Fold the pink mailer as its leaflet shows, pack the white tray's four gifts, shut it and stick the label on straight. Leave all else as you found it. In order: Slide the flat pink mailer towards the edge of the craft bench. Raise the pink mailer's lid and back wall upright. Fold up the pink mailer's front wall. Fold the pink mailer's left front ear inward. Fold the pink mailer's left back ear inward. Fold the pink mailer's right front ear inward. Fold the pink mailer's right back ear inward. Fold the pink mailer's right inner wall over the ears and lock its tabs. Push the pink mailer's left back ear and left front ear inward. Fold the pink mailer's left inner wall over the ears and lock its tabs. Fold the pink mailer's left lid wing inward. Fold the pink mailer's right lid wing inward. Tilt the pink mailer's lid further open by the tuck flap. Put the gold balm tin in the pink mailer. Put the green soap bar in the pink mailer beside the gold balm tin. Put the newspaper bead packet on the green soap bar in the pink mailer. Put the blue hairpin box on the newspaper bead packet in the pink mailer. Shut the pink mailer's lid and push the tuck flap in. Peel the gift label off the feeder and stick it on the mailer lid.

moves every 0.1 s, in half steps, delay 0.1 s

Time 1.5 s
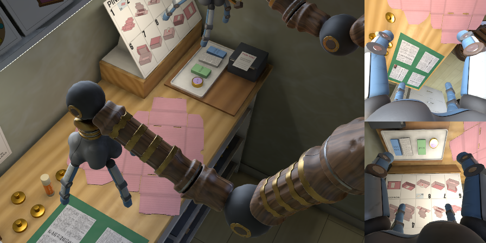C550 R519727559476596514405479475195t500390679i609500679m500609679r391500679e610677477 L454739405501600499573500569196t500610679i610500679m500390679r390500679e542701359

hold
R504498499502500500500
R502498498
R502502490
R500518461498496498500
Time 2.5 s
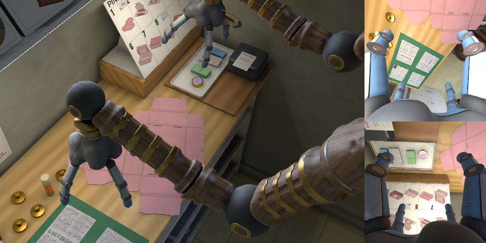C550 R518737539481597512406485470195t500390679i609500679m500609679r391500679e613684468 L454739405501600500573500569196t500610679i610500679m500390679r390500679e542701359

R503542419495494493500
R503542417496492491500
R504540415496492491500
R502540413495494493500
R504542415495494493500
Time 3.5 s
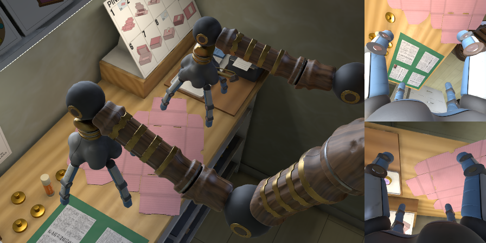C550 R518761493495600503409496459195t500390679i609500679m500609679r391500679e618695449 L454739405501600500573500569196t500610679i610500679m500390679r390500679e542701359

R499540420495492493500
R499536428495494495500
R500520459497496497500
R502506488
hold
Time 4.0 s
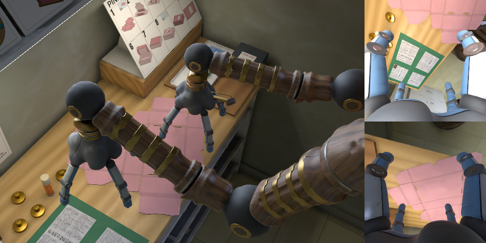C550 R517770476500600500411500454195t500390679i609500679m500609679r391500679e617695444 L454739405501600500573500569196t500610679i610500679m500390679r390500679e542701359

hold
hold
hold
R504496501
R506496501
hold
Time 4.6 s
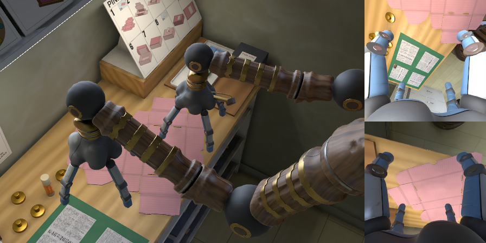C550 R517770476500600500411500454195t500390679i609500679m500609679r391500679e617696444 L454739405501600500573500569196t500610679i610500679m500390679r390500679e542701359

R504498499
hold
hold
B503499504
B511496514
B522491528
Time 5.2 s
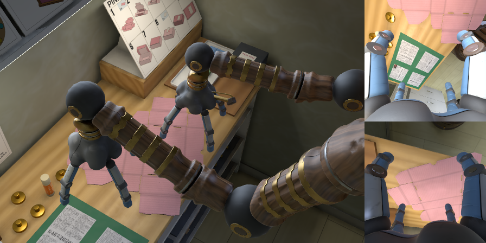C550 R517769476500600500411500454195t500390679i609500679m500609679r391500679e617696444 L454739404501600500572500569196t500610679i610500679m500390679r390500679e542701359

B531488539
B536487546
B538486549
B537486548
B533488542
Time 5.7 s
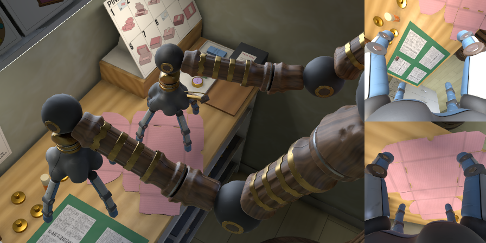C550 R494770474500600500419500441195t500390679i609500679m500609679r391500679e597695457 L442739394501600499561500579196t500610679i610500679m500390679r390500679e536701362

B525491532
B514495520
hold
hold
hold
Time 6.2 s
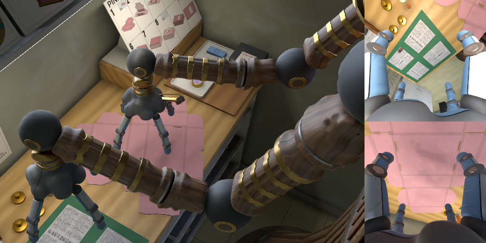C550 R479770469500600500426500433195t500390679i609500679m500609679r391500679e583696463 L435739384501600500553500585196t500610679i610500679m500390679r390500679e532701362

hold
hold
hold
hold
hold
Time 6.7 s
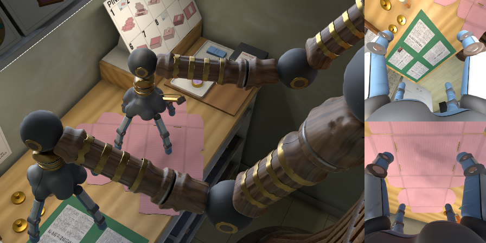C550 R479770469500600500426500433195t500390679i609500679m500609679r391500679e583696463 L435739384501600500553500585196t500610679i610500679m500390679r390500679e532701362

hold
R505530497
R503564497
R500576498
R500568498
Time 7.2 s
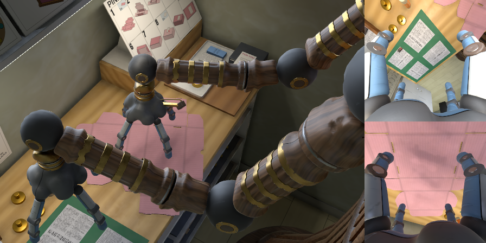C550 R479777468501600500426500433195t500390679i609500679m500609679r391500679e582695463 L436739384501600500553500585196t500610679i610500679m500390679r390500679e532701362

R500546498
R502522498
R502512498
R504512499
R502506500500498500500
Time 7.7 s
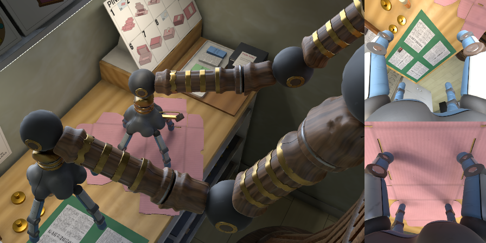C550 R479789468500600500426500433195t500390679i609500679m500609679r391500679e580694463 L435739384501600500553500585196t500610679i610500679m500390679r390500679e532701362

hold
hold
hold
R504500499
R502504498
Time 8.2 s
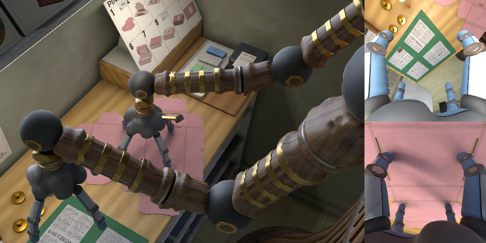C550 R479790468501600500426500433195t500390679i609500679m500609679r391500679e579694463 L435739384501600500553500585196t500610679i610500679m500390679r390500679e532701362

R502506498
R502504500
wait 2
Li502500499r498500499
Li512500495r488500495
Li521500490r479500490
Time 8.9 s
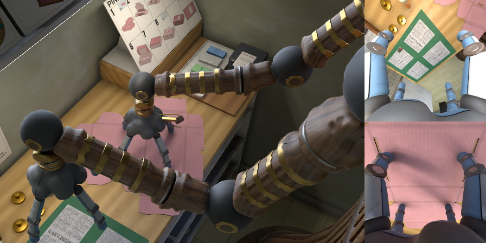C550 R479791468500600500426500433195t500390679i610500679m500610679r390500679e579693463 L436739384501600500553500585196t500610679i610500679m500390679r390500679e532701362

Li525500486r475500486
Li518500489r482500489
Li514500490r486500490
Li510500492r490500492
Rr500501500 Li507500494r493500494
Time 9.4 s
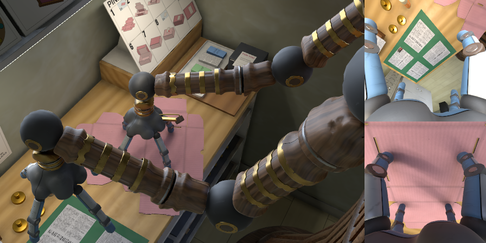C550 R479791468500600500426500433195t500390679i610500679m500610679r390500679e579693463 L436739384501600500553500585196t500610679i639500663m500390679r361500663e532701362

hold
R504502499500502500500m499501500 L502502509t500495500m500506500
R509502498500504500500 L502508519t500489500m500511500
R513502495500506500500 L503510525t500488500m500512500
R518502494500508500500i500501500 L502510527t500491500m500511500
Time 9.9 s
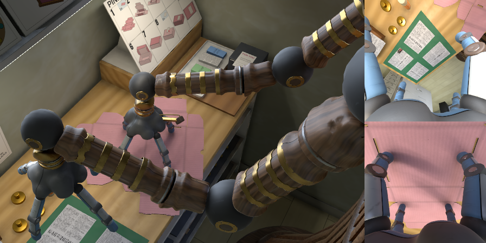C550 R479791467500600500425500433195t500390679i610500679m500610679r390501679e580694462 L435740386501600500553500585188t500604679i646500658m500397679r354500658e532701363

R520502492500510500500 L502510529t500494500m500511500
R520502492500512500500t500501500m501499500 L502512529t500495500m500511500
R522504492500512500500r501499500 L502512527t500495500m500511500
R524504493500512500500 L504512528t500493500m500511500
R524502493500512500500i501500500 L504512528t500492500m500511500
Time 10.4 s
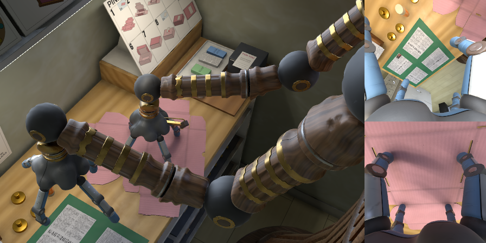C550 R483791465500600500420500441195t500391679i609500679m500611679r390501679e584697461 L435744393501600499553500585158t500591679i646500658m500414679r354500658e532701365

R524502491500514500500r501499501 L504512528t500492500m500512500
R526502491500514500500m500498501 L502512527t500492500m500512500
R528502492500514500500r501499501 L503512525t500492500m500512500
R531502490500514500500t500499501 L503512525t500492500m500512500
R531502490500514500500 L502512527t500492500m500512500
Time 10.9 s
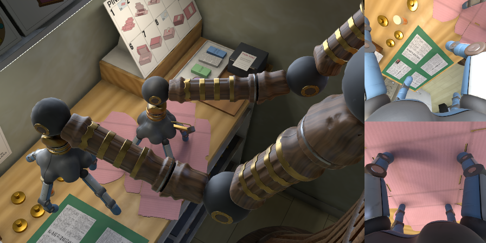C550 R489791463500600500413500451195t500391679i610500679m500610679r389500679e591700459 L435748401501600500553500585127t500579679i646500658m500432679r354500658e531700367

R530504492500514500500m501499500 L502510527t500492500m500512500
R528504492500514500500 L502510527t500489500m500512500
R528504492500514500500t500501500 L502510527t500488499m500513498
R526502491500514500500t500501499m500499500 L503512525t500488499m500513493
R526502491500512500500 L503512525t500488500m500512490
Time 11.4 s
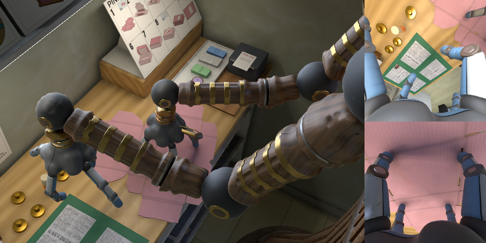C550 R495791460500600500407500462195t500390680i610500679m501610679r390500679e598703458 L435751408501600499553500585093t500563679i646500658m500450679r354500658e530699369

R524502491500512500500 L504512528t500489500m500511487
R522502490500512500500i500499500 L504512528t500489498m500511490
R522504490500510500500r502500500 L502512527t500488492m500504494
R520502492500508500500 L502512527t500489490m500503498
R517502495500508500500 L504512528t500490489m500502500
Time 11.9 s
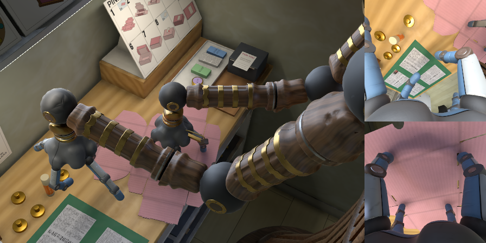C550 R501791458500600500404500473195t500391679i610500679m500610678r390500679e604705456 L435756415501600499553500585057t500544676i646500658m500468663r354500658e529698372

R513502497i499499499r501499500 L504508521t500490493m500501500
R509502498500502500500 Lt500495500i498500502m500507497r502500502
R506502499 Lt500504503i501500500m500501500r499500500
Lt500500497
Rt500499501i500500501 L502498500500498502500t500497495
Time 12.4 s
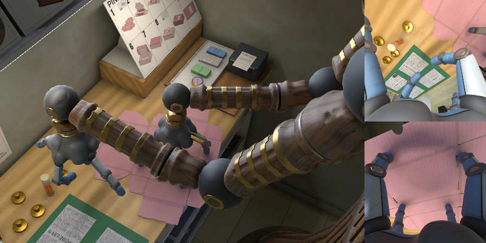C550 R503791457500600500403500476195t500391679i609500678m500610678r391500679e606705456 L436758420501600500553500585041t500533668i646500658m500472662r355500658e528698373

Rm499500501r500499501 Lt500495496
L504498501500500500500t500497497i499500501m500507496r504500503
Lt500499500i502500498m500499500r501500500
Rt500499499 Li502500498m500498501r499500499
L504496501
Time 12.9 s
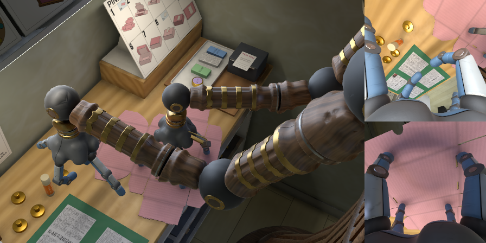C550 R503790457500600500403500476195t500390680i609499679m500610679r391500679e606705456 L436758420500600500552500585036t500530662i644500659m500474661r357500659e529698373

Rr500500499
Li503500497
Ri501501500m500499500
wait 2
R504506501
R504510501r500501501
R507510497500504500500m500499500
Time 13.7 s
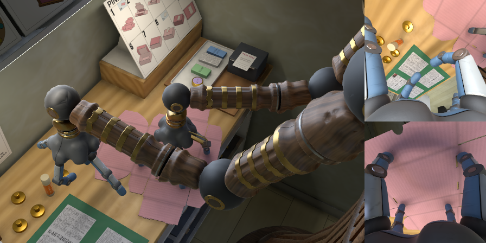C550 R503791457500600500403500476195t500390679i610500679m500610679r390500678e606705456 L436757420500600500552500585040t500530663i644500660m500470663r354500657e529698373

R511508494500506500500
R514508493500508500500 L502498500
R514510493500508500500t500501500
R514510491500508500500r502498501
R515510489500508500500
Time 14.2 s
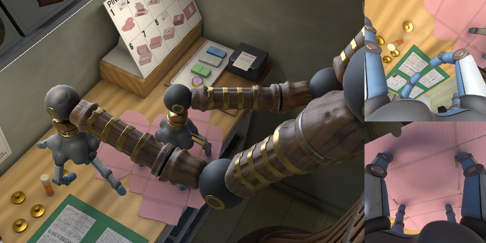C550 R504791456500600500402500480195t500389678i610500679m500611678r388502678e607705456 L436757420500600500552500585040t500530663i644500660m500470663r354500657e529698373

R514508491500508500500m501498501r503497501
R514508491500508500500r504497501
R516508491500508500500m501497501
R516508491500508500500t500502501r505497502
Ri499500500
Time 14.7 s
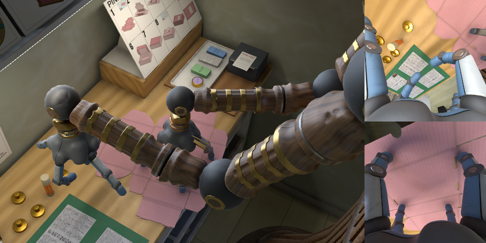C550 R506791454500600500401500486195t500389678i610500679m500611678r389500678e609706455 L436757420500600500552500585040t500530663i644500660m500470663r354500657e529698373

Rm501497502
hold
Rr505498501
R509508498500502500500t500502501
R511508496500504500500i498499500m501496501r505499501
R512510492500506500500m500496501
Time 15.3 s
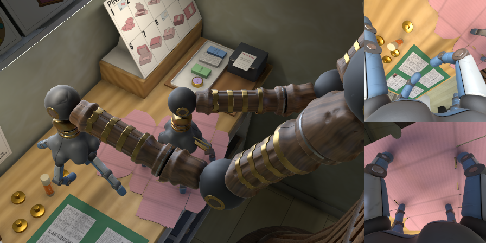C550 R507791453500600500401500488195t500390679i611501678m500611679r391499679e610706455 L436757420500600500552500585040t500530663i644500660m500470663r354500657e529698373

R514510491500508500500i498499501
R516508491500508500500
R516508493500508500500
R514510493500508500500i498499501m500496501
R514510491500508500500r502500501
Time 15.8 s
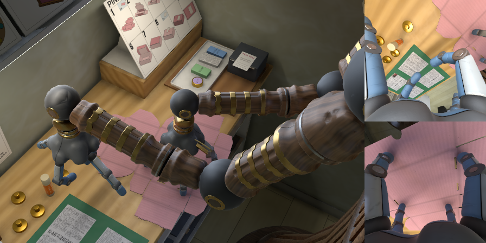C550 R509791451500600500400500494195t500391679i610500678m500610679r392499679e611707454 L436757420500600500552500585040t500530663i644500660m500470663r354500657e529698373

R516510491500508500500i498499501m500496501r501500501
R516510491500506500500
R516510491500506500500
R514510491500508500500i498498501
R514510491500508500500r501499501
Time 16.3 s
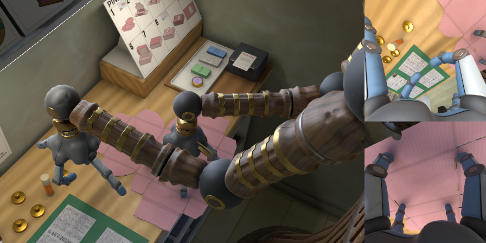C550 R511791449500600500400500500195t500391679i610501679m500609679r391500679e614707454 L436757420500600500552500585040t500530663i644500660m500470663r354500657e529698373

R514510493500508500500m500497502
R514510493500508500500
R514510491500506498500t500500499
R514510491500508498500m500498501
R516510493500508500500
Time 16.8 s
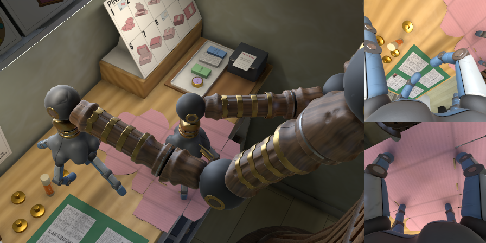C550 R512791447500600500400500507195t500391679i609500679m500609680r390501679e615707453 L436757420500600500552500585040t500530663i644500660m500470663r354500657e529698373

R516510493500508498500i500499500r503497501
R516510491500508498500t500500501
R514510493500506498500t500499501i501499500m500498500r503496501
R511510496500504498500
Ri501500500m500499500r504496501
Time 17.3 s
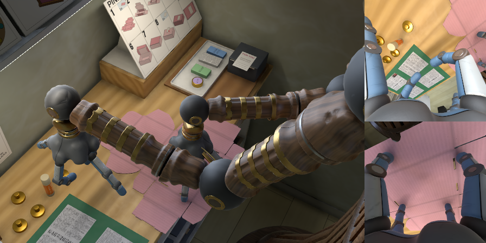C550 R514791445499600500401499513195t500390679i609499679m500609680r389501679e618708453 L436757420500600500552500585040t500530663i644500660m500470663r354500657e529698373

hold
hold
R507478497
R508450500500500500500i502500500m500500501
R509450508499488506500i501500500m500501500r500501501
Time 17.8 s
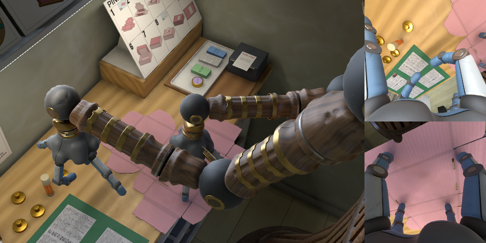C550 R515787445500600499401500513195t500390679i610500679m500608679r392497679e618708453 L436758420500600499552500585040t500530663i644500660m500470663r354500657e529698373

R515468515498474510500r498502500
R519478518497468514500r498502499
R521480519495468513500
R521478519495470513500i499500500
R519478518497470516500r499501500
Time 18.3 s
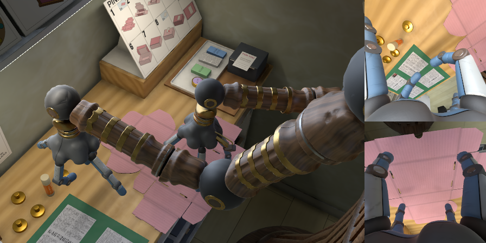C550 R519779449490599495401489488195t500390679i611500679m500609679r391499679e629709452 L436757420500600500552500585040t500530663i644500660m500470663r354500657e529698373

R519480518497470516500
R519480516495470513500
R519480518495468513500
R519480518495468513500
R519480518497470514500
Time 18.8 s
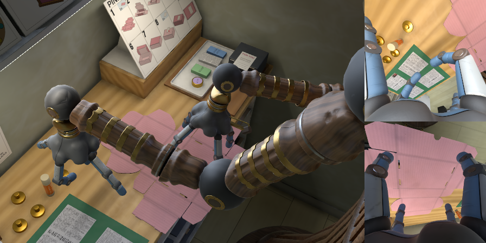C550 R523773454479597486412475460195t500390679i610500679m500609679r390500679e640709451 L436757420500600500552500585040t500530663i644500660m500470663r354500657e529698373

R517480518497470514500
R517482518495470513500
R515482517495472513500
R510488510496482507500
hold
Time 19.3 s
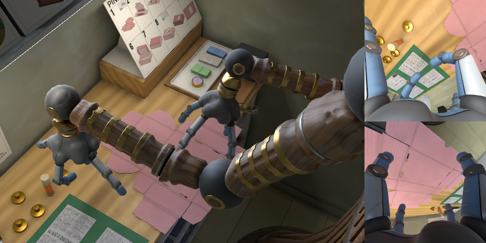C550 R526768459472593476430463439195t500390679i610500679m500609679r390500679e647709450 L436757420500600499552500585040t500530663i644500660m500470663r354500657e529698373

R500500498500500500500
hold
Rt500501500r501500500
Rt500520507i489501504m500489504r511500505
Rt500559512i467503511m500467511r532501510
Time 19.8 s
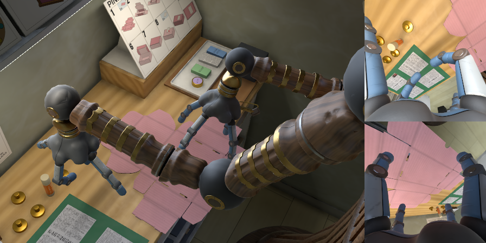C550 R526768459472593475431463438195t500391680i609500679m500609679r391500679e647709451 L436757420500600499552500585040t500530663i644500660m500470663r354500657e529698373

Rt500594503i440504511m499442511r557503511
R502498500t500610476i440504506m499440506r564503506
Rt500581468i453503500m499452500r548502501
Rr524501499
Rt500509493i494501500m500494500r503500500
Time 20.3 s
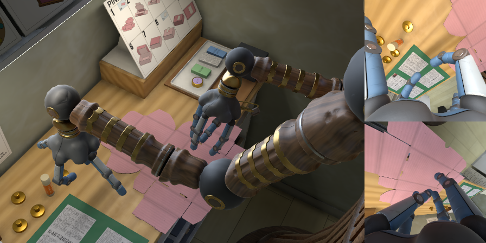C550 R526768459472593475431463438000t500523665i540505690m499539690r461503691e647709451 L436757420500600499552500585040t500530663i644500660m500470663r354500657e529698373

Rt500498502i497499497m500491496r504500496
Rt500492506i493497483m501493482r507498483
Rt500481513i494496459m501495459r510497459
Rt500480513i500496450m501502450r498497449
Rt500474516i509498462m501501458r490498462
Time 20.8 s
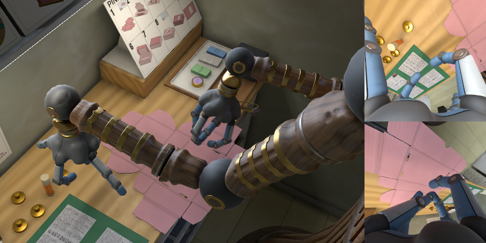C550 R526768459472593475431463438000t500527661i524502660m499536670r478501661e647709451 L436757420500600499552500585040t500530663i644500660m500470663r354500657e529698373

Rt500477514i510499482m501495473
Rt500495502i506500494m500505496r494500494
Rt500499500m500503497
Rt500498501i501500500r499500500
Rt500483507i505500513m500504510r495500513
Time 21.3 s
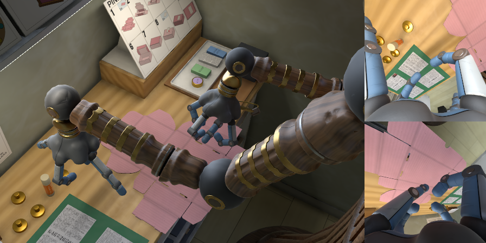C550 R526768459472593475431463438014t500501678i534500632m500534634r466500632e647709451 L436757420500600499552500585040t500530663i644500660m500470663r354500657e529698373

Rt500448513i525500537m500524536r476500537
Rt500421508i556500545m500555545r445500545
Rt500414494i568500530m500568530r432500530
Rt500445489
Rt500473491i524500498m500524498r476500499
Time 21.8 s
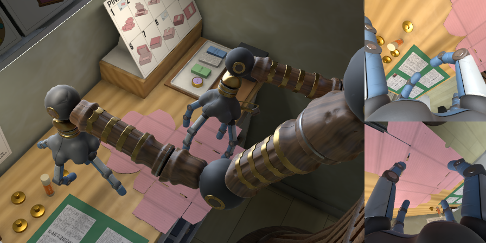C550 R526768459473593475431463438168t500408686i596500681m500596681r404500681e647709451 L436757420500600499552500585040t500530663i644500660m500470663r354500657e529698373

Rt500489495i507500498
hold
Rt500496499
Rt500499500
hold
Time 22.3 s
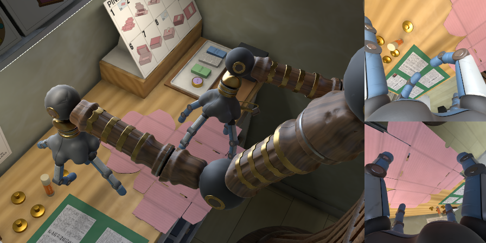C550 R526768459472593475431463438195t500389679i609500679m500609679r391500679e647709451 L436757420500600499552500585040t500530663i644500660m500470663r354500657e529698373

Re495512503 L502496498e496510501
Re495522503 Le494520501
Re493530503 Le493526503
R502496500e491532502 Le491528504
Re491536502 Le491530506
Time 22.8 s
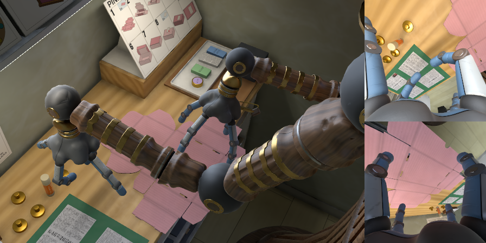C550 R526768459472593475431463438195t500390679i609500679m500609679r391500679e646713451 L436757420500600500552500585040t500530663i644500660m500470663r354500657e528702373

Re489538502 Le491532506
Re487538501 Le489532506
Re487536503 Le489528506
R502500498e489530504 L502500500e491524506
Re489524502 Le491518504
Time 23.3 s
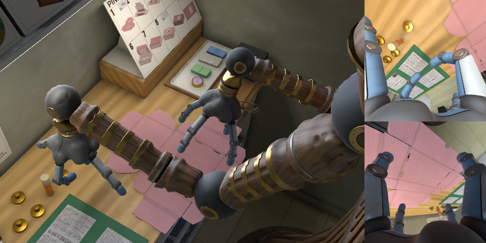C550 R527768459472593475431463438195t500390679i609500679m500609679r391500679e645723451 L436757420500600500552500585040t500530663i644500660m500470663r354500657e527711374

R502500500
hold
hold
hold
hold
R501500496501502504500t500505500i494500500m500494500r504500500 L518498522500514500500
